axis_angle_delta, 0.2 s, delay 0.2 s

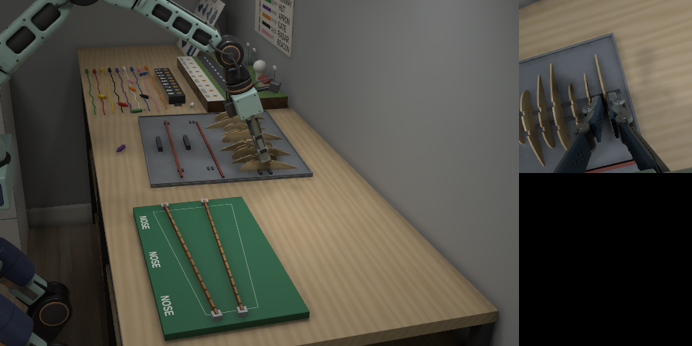R 703 -28 907, 33 -1 -94, -6 -100 -1, 11. Base. Camera 250 -1455 1537, 27 87 -42, 96 -28 3

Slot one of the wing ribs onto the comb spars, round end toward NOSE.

position: -0.1 0.0 -1.4; rotation: 0.14 -0.99 0.00 0.5
base: 0.0 0.0 0.0
